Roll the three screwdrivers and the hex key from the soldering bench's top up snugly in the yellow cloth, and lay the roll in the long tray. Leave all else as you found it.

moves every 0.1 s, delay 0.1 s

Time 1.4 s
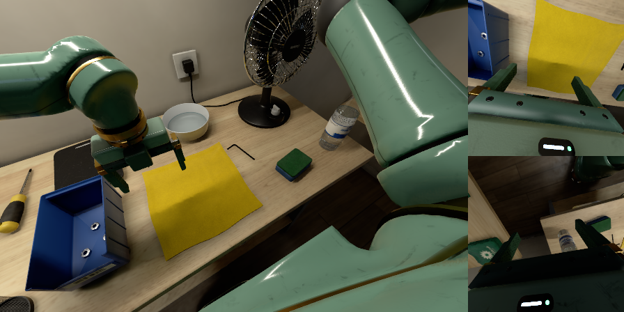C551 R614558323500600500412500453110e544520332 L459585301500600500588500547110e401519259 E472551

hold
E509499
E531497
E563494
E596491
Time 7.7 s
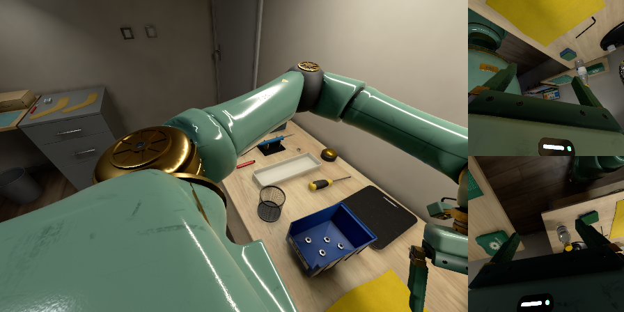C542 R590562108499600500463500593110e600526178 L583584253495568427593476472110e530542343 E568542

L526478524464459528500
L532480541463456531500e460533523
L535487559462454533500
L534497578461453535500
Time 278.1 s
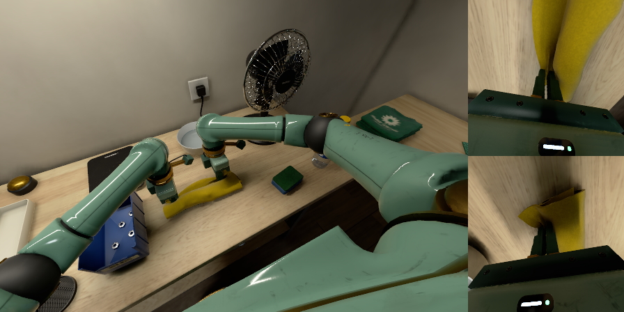C550 R488639338506599488541486410004e554573326 L452639317502600495542495409006e415590256 E475550

hold
R501503499 L500503499
hold
R501502499 L500502499
hold
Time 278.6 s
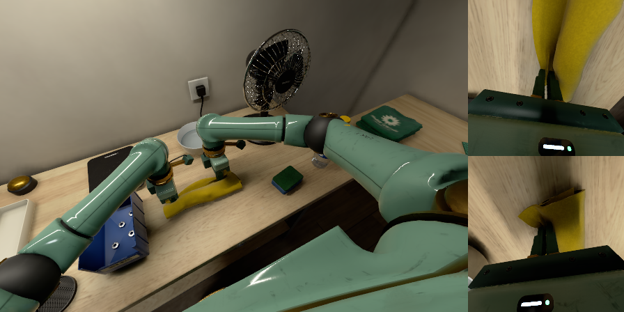C550 R488639338506599488541486410004e554573326 L452639317502600496542495409006e415590256 E475550

hold
hold
hold
hold
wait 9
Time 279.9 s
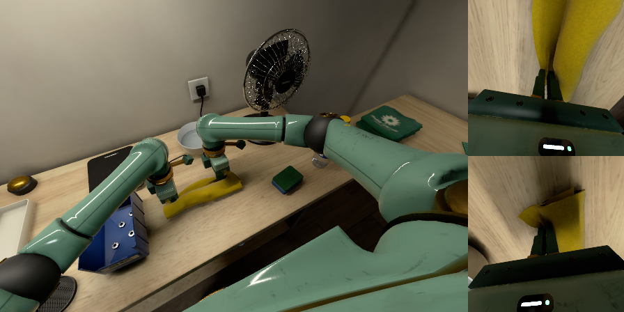C550 R488639338506599488541486410004e554573326 L452639317502600495542495409006e415590256 E475550

R500501500499500499500 L500500500499500499500
R499499501498500499500 L500498502498499499500
R499495502 L499496504497499499490
R499492504498499500500 L499493505497500499500
R499489504497499499500 L499490505497500498500
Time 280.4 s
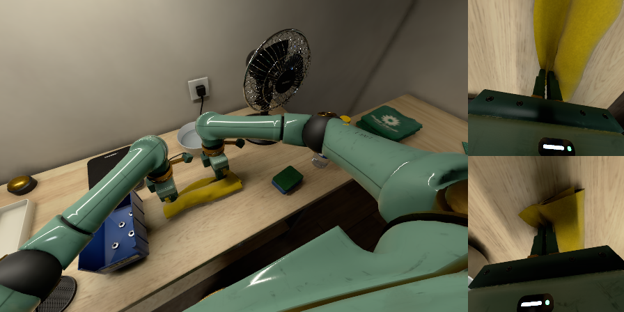C550 R488638338507599486541484410004e553572326 L451638318504600492542491410004e416588259 E475550

R499488502 L499488505497500498500
R500488502499500499500 L499488504497500499500
R501488501498500499500 L499488503497500499500
R501488501498500499500 L499488502496500498500
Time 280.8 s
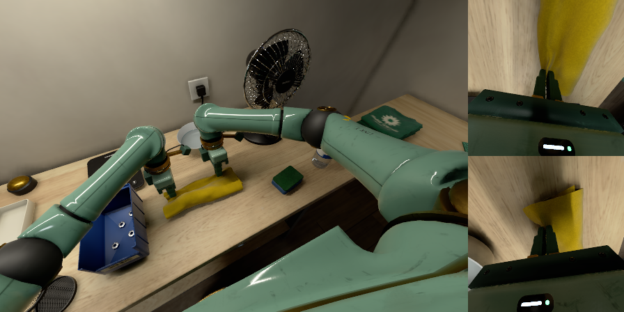C550 R488633340509598483542481411004e552569328 L451633320506599488542486410004e417584262 E475550

R500487501498500499500 L500487501496500498500
R500488499498500499500 L501486499497500498500
R501488498498500499500 L502486498497500499500
R503488497498500499500 L502487497497500499500
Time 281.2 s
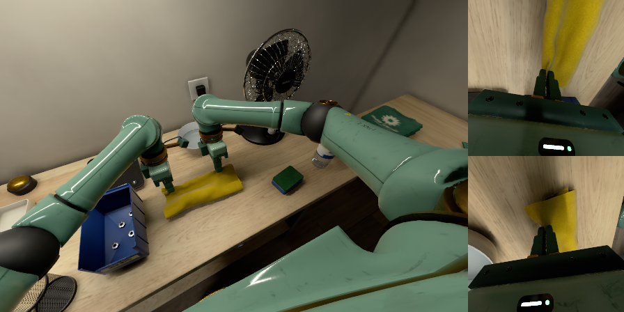C550 R488627340510597480541478412004e551565329 L451627320508598483542481411004e416579265 E475550

R503489496497500499500 L503487496497500499500
R503489495497500499500 L503487495497500499500
R503490495498500498500 L503488495497500498500
R503490495 L503489495497500498500
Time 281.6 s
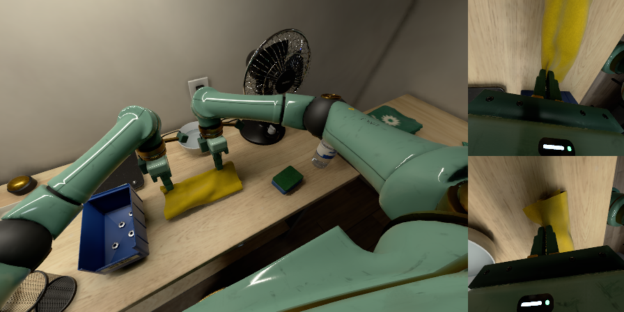C550 R489623338511597477541474413004e552562330 L452622319510597479541477412004e414576266 E475550

R502489495498500499500 L502489494497500499500
R503489494 L503489493498500499500
R503490493 L504489492498500499500
R502491493499500500500 L503490492498500499500
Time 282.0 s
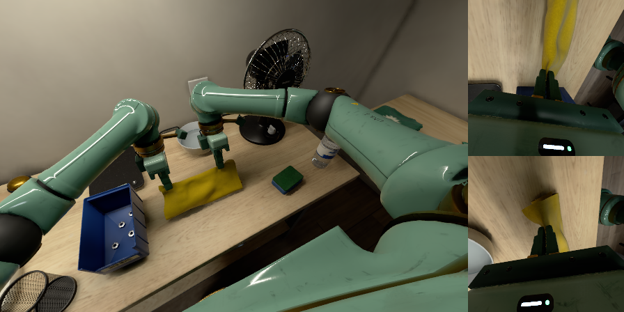C550 R490618336512596475541472413004e554560331 L453617316512596476541473413004e412572267 E475550

R503493494498500499500 L502493492498500499500
R502495495 L502495494
R501496496 L502497497
R501498497 L501499499499500500500
